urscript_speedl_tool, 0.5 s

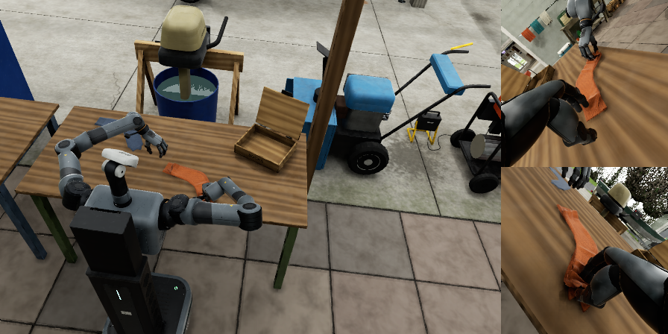R -112 1506 1198, -1 100 6, -22 -6 97, 19, tips 17 29 123, 25 64 125, 6 66 125, -14 64 121. L -405 1427 1428, 3 100 -1, -96 3 28, 46, tips 17 -16 124, 26 -78 125, 6 -78 125, -15 -78 121. Base. Camera 1524, 5 72 69, 100 -7 0

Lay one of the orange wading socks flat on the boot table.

speedl(in_tool([0.000, 0.008, 0.003, 0.00, 0.00, 0.00]), a=5) # right
rq_move(255) # right
set_thumb([0.008, 0.064, -0.030]) # right
set_index([-0.005, -0.040, -0.017]) # right
set_middle([0.000, -0.023, -0.006]) # right
set_ring([0.001, -0.006, 0.000]) # right
speedl(in_tool([0.000, 0.000, 0.000, 0.00, 0.00, 0.00]), a=5) # left
rq_move(135) # left
set_thumb([0.000, 0.000, 0.000]) # left
set_index([0.000, 0.000, 0.000]) # left
set_middle([0.000, 0.000, 0.000]) # left
set_ring([0.000, 0.000, 0.000]) # left
set_base([0.000, 0.000, 0.000])
